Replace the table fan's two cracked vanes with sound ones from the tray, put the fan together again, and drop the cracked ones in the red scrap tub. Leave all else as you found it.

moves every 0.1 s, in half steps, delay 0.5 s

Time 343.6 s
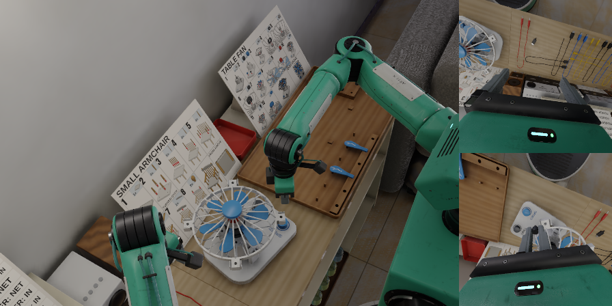C551 R512775435501600500500500400013e563722513 L449727357500600500453500412110e474712277

R502500499
hold
hold
hold
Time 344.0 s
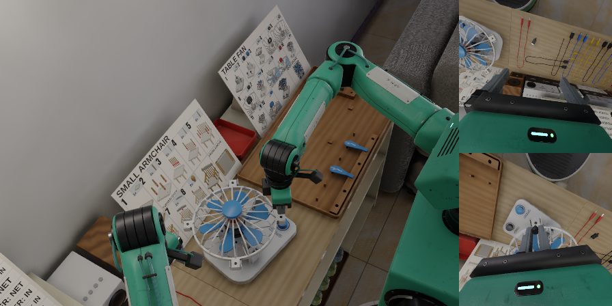C551 R510777431500600500503500400013e559723510 L449727357500600500453500412110e474712277

hold
R505500504
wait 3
R503500501
R503504501
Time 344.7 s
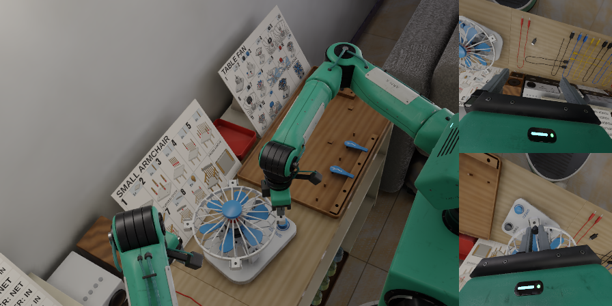C551 R510778431500600500504499400013e559723510 L449727357500600500453500412110e474712277

R504508502
R504510502
R503512501
R503512501
R503508501
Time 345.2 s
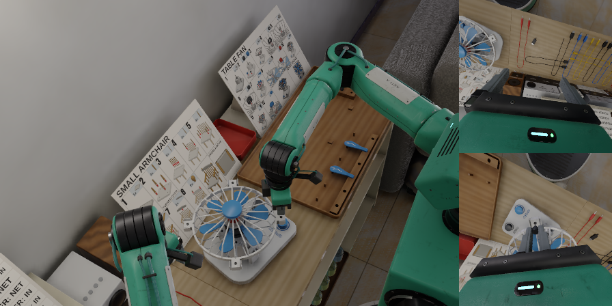C551 R510778431500600499504499400013e559723510 L449727357500600500453500412110e474712277

R503504501
hold
R503500501
hold
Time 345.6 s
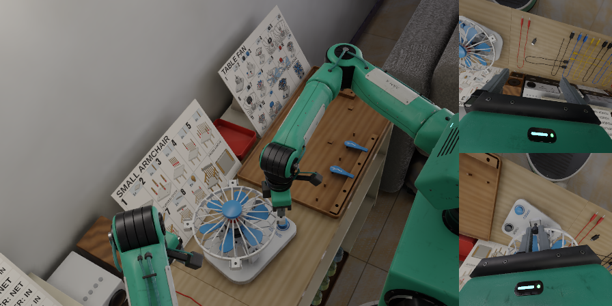C551 R510781431500600500504500400013e559725510 L449727357500600500453500412110e474712277

hold
R502500499
hold
R502502499
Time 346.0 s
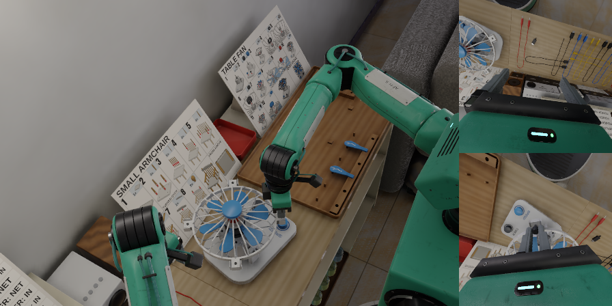C551 R510782432500600499504499400013e560725510 L449727357500600500453500412110e474712277

R503504501
R503506501
R503506501
R503508501
R503508501
R503510501
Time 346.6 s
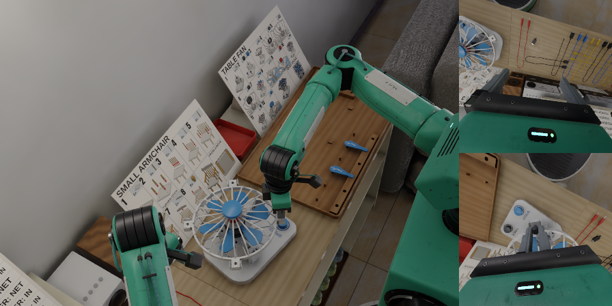C551 R510782431500600500504499400013e559726510 L449727357500600500453500412110e474712277

R503510501
R503510501
R503510501
R503510501
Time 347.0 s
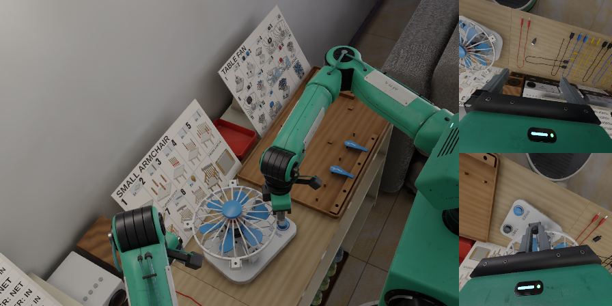C551 R510784431500600499504499400013e559726510 L449727357500600500453500412110e474712277

R503512501
R503512501
R503510501
R503508501
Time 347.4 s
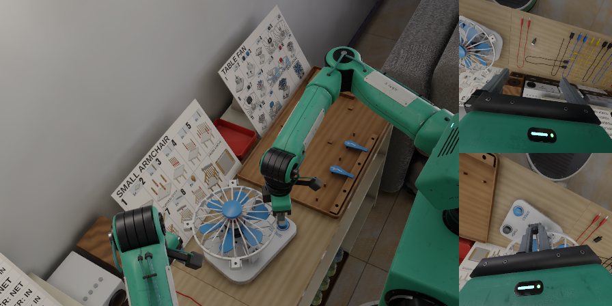C551 R510785431500600500504500400013e559727510 L449727357500600500453500412110e474712277

hold
hold
R503504501
R503502501
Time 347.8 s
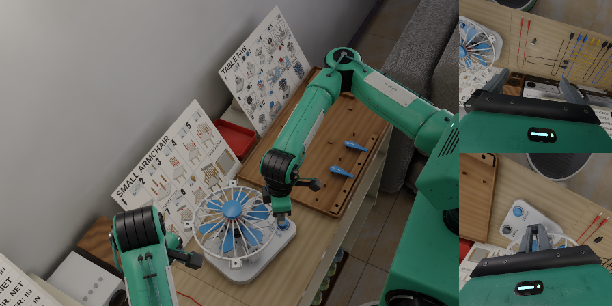C551 R510786431500600499504499400013e559728510 L449727357500600500453500412110e474712277

R503500501
R503498501
hold
hold
R503498501500500500514
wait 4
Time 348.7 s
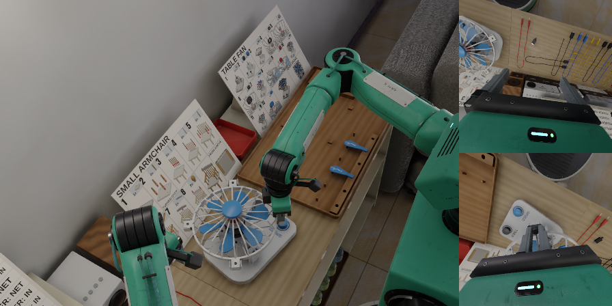C551 R510786431500600500504500400013e559728510 L449727357500600500453500412110e474712277

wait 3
R503488501
R503474501
R504458502
R504448507500502500500
R513452527500510500500e526470517
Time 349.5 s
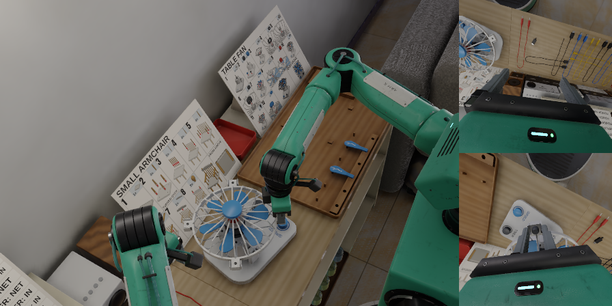C551 R510786431500600500504500400027e559728510 L449727357500600500453500412110e474712277

R526466550500520500500
R537482573500528500500
R544494590500534500500
R546500593500536500500
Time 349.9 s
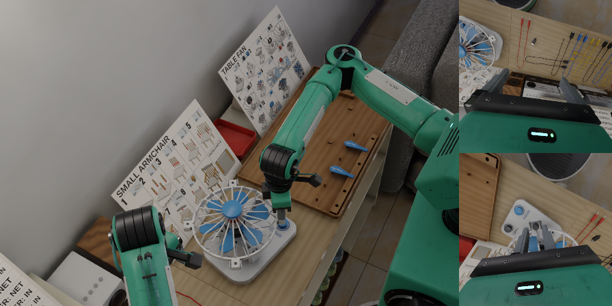C551 R510778432500600500503500400027e560724511 L449727357500600500453500412110e474712277

R546502593500536500500
R546504593500534500500e599504536
R546504593500534500500
R547502591500534500500
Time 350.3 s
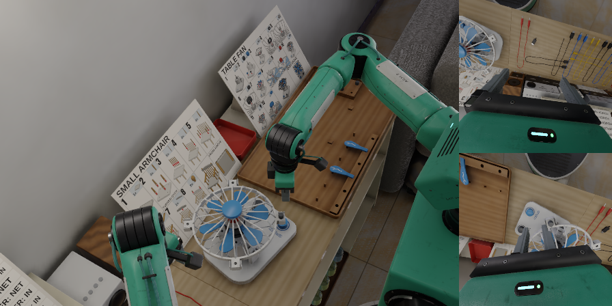C551 R517774446500600500484500401027e574721519 L449727357500600500453500412110e474712277

R547500591502536499500
R547502591502536499500
R544502590500534500500
R543504588500534500500e584504503
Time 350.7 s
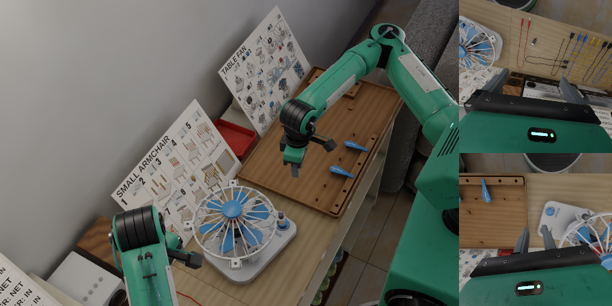C551 R526775466500600499460499409027e596723528 L449727357500600500453500412110e474713277

R543506591502536499500
R541512592502536499500
R540516595500534500500
R538518596501534502500
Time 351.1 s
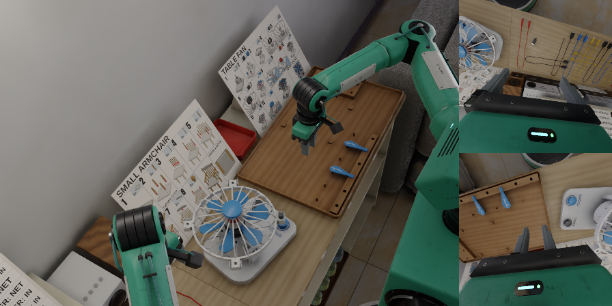C551 R535775485500600499438499422027e617725531 L449727357500600500453500412110e474713277

R537518597502536499500
R536518595502536499500
R536520595502534499500
R536522595500534500500
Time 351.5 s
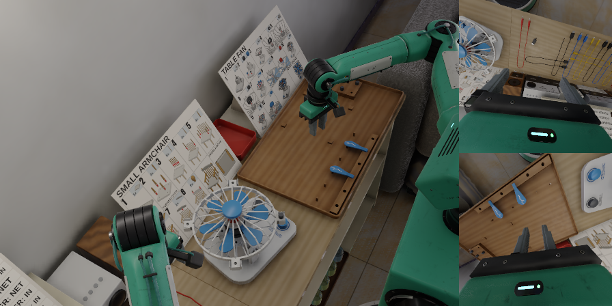C551 R544778505500600499420499441027e634727530 L449727357500600500453500412110e474713277

R536520595501536502500
R536520595503536501500
R536520595502534499500
R537520597502534499500e506498499
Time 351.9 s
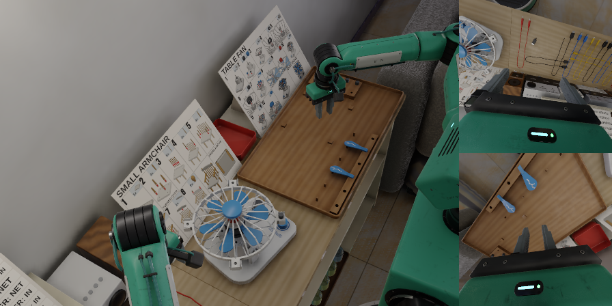C551 R551782526500600499407500463027e645729528 L449727357500600500453500412110e474713277

R537520597501536502500
R536518592501536502500
R535520590502534499500
R534518591502534499500
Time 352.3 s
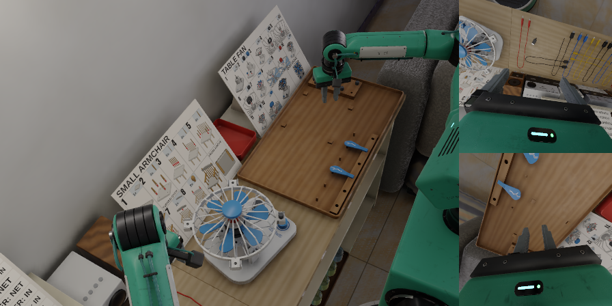C551 R558787544500600500401500485027e649730527 L449727357500600500453500412110e474713277

R535520593502534499500
R535526590503534501500
R531532583503534501500e468502509 Le499502503
R525544564500524500500
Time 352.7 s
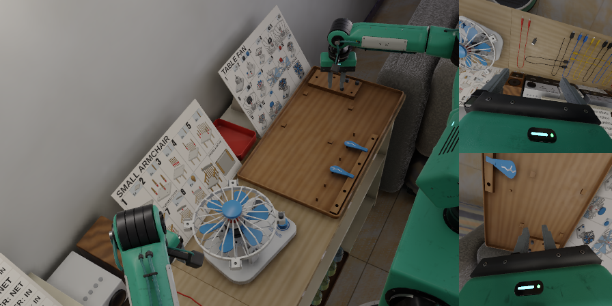C551 R566792567500600499401500515027e651731527 L449727357500600500453500412110e474712277

R515552547501514502500
R510560526503506501500
R509558516502504499500
R505548509502504499500
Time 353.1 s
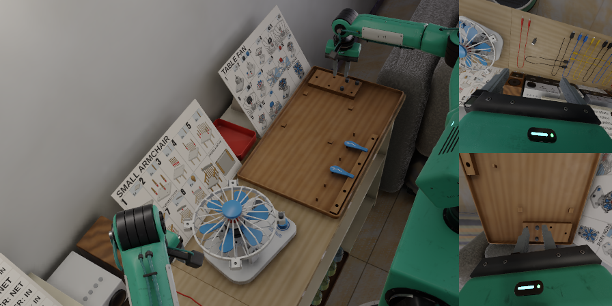C551 R574798586500600500408500539027e646732528 L449727357500600500453500412110e474712277

R503538505
R504526502
R503516501
R503506501
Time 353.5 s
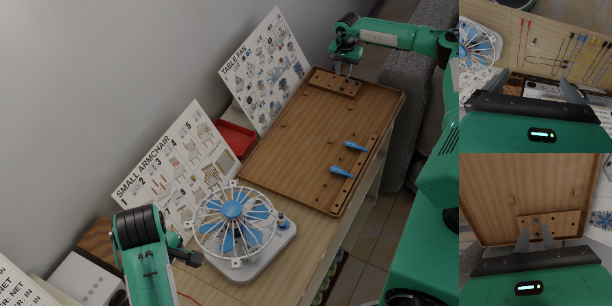C551 R576811594500600500411500545027e641734529 L449727357500600500453500412110e474712277

hold
hold
hold
hold
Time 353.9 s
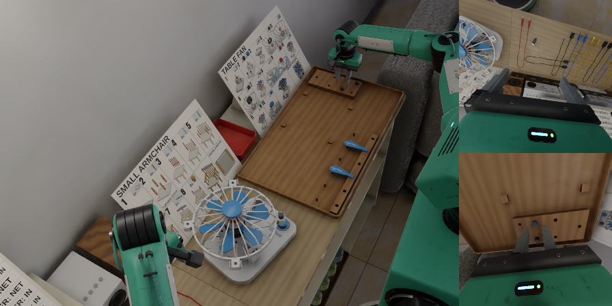C551 R577817595500600500412500547027e639736530 L449727357500600500453500412110e474712277

hold
R499496494
R499494494
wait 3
R501502497
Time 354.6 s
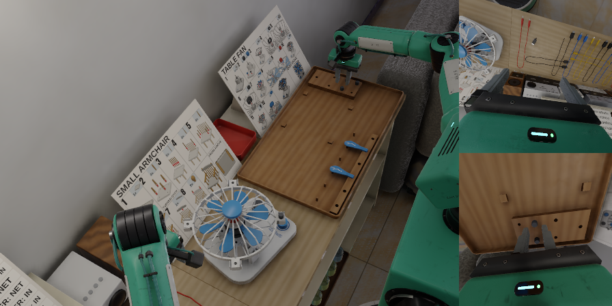C551 R577818595500600500411500546027e639736529 L449727357500600500453500412110e474712277

R501508497
R502514496
R502518496
R501520497
R501520497
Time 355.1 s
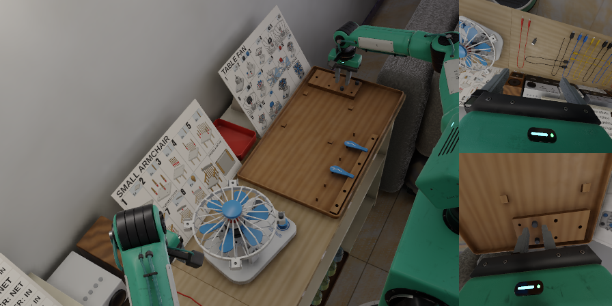C551 R577817595500600500411500546027e639736529 L449727357500600500453500412110e474712277

R501516497
R501510497
hold
hold
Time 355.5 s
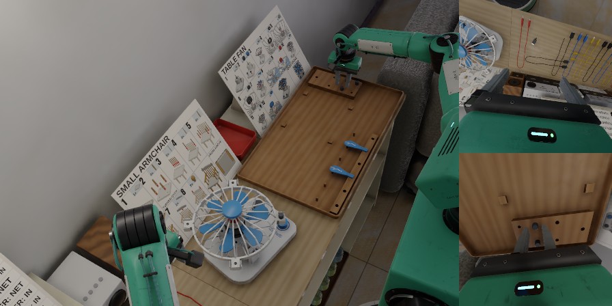C551 R577821595500600500411500546027e638738530 L449727357500600500453500412110e474712277

hold
R501496497500502500495
hold
hold
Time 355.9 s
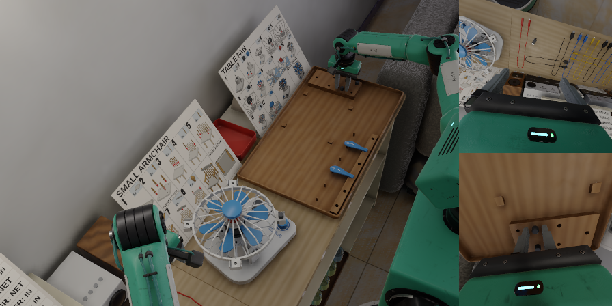C551 R577825595500600500411500546027e637738530 L449727357500600500453500412110e474712277

hold
R501498497500500500478
hold
hold
hold
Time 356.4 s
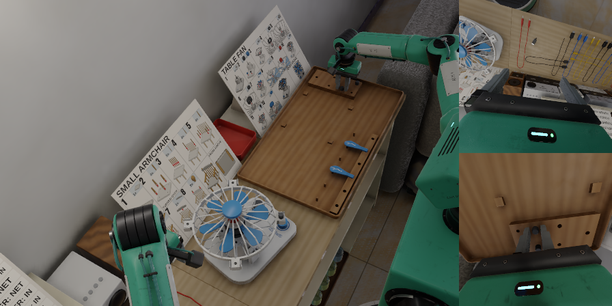C551 R577825594500600500412500547022e637739530 L449727357500600500453500412110e474712277

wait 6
R502490499
R502480499
R501464497
R500452496
R496444489500498500500
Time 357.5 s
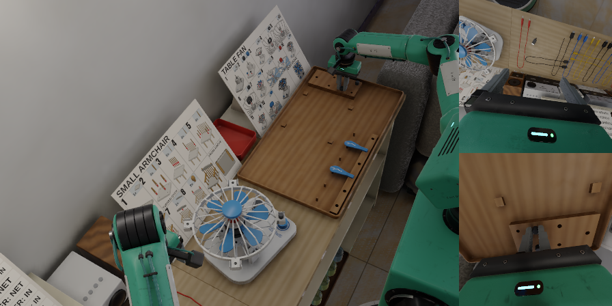C551 R577825594500600500412500547013e637739530 L449727357500600500453500412110e474712277

R485442478
R466450457500496500500
R450456436500492500500e503484501
R443460424500490500500
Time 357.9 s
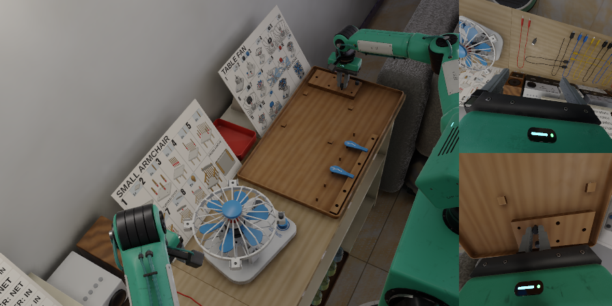C551 R577819594500600500412500547013e639737529 L449727357500600500453500412110e474712277

R440460419500492500500
R440462419498492501500
R438460420498490501500
R439462422500490500500
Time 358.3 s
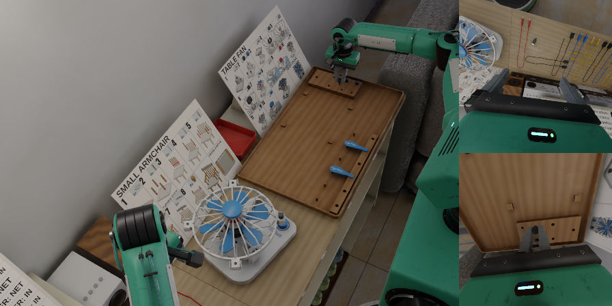C551 R570808586500600500410500544013e642734529 L449727357500600500453500412110e474712277

R439462422500492500500
R440462419498492501500e466490508
R440462419498492501500
R444462422500492500500
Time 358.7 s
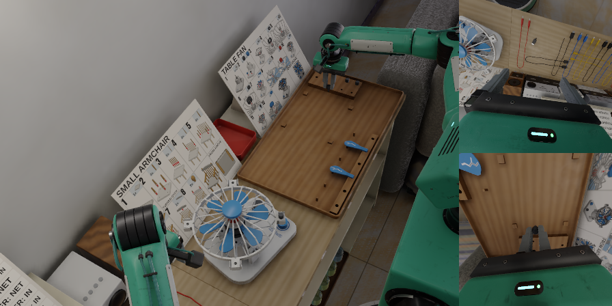C551 R558800570500600500407499538013e641732529 L449727357500600500453500412110e474712277

R442462423500490500500
R442462423499490498500
R439462422500492500500e442484503
R439462422500492500500
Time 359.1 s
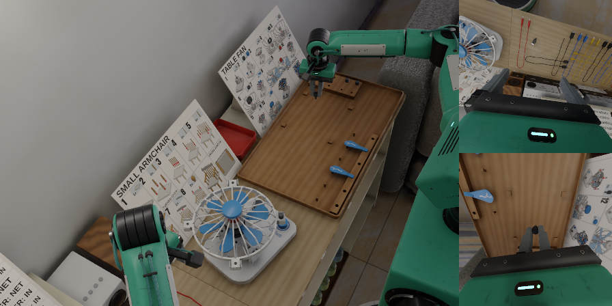C551 R545793553499600500405499532013e635730530 L449727357500600500453500412110e474712277

R441462421498492501500
R441464421498492501500
R441466421500490500500
R442472418500490500500e426482491
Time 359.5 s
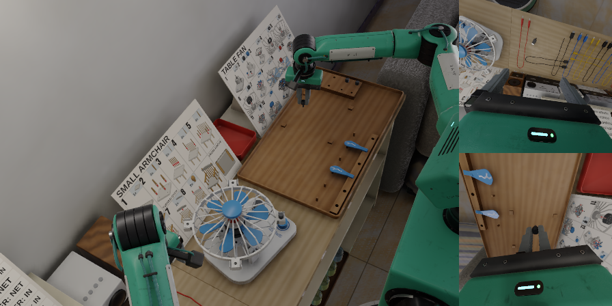C551 R532785537500600501403500526013e625728531 L449727357500600500453500412110e474712277

R442480418500490500500
R440486419500490500500
R439492417498490501500
R438496416498490501500
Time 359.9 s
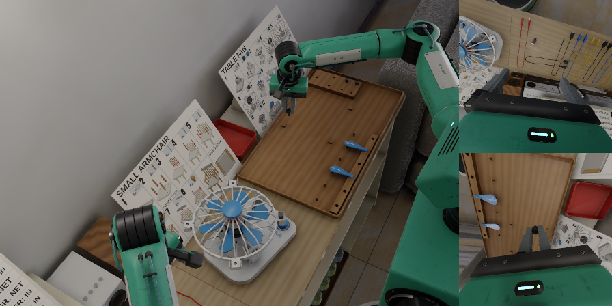C551 R519778521500600500402500520013e612726531 L449727357500600500453500412110e474712277

R438496416501490502500
R439496417501490502500
R441496416500490500500e418492466
R444496422500490500500
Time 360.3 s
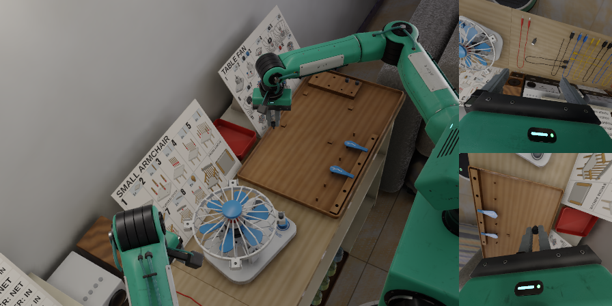C551 R508775506500600500401500514013e600723529 L449727357500600500453500412110e474713277

R447496427501490502500
R454496436499492503500
R461496444498494501500
R469500453500494500500
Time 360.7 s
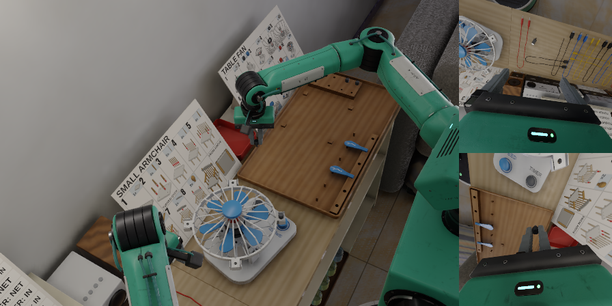C551 R493775486500600500400500505013e579722522 L449727357500600500453500412110e474712277

R474506459
R481510467
R490512474498498501500
R495510482
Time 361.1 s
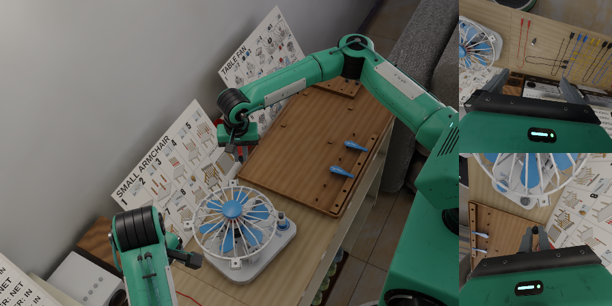C551 R482774472500600500400500499013e565721514 L449728357500600500453500412110e474712277

R496506489
hold
hold
hold
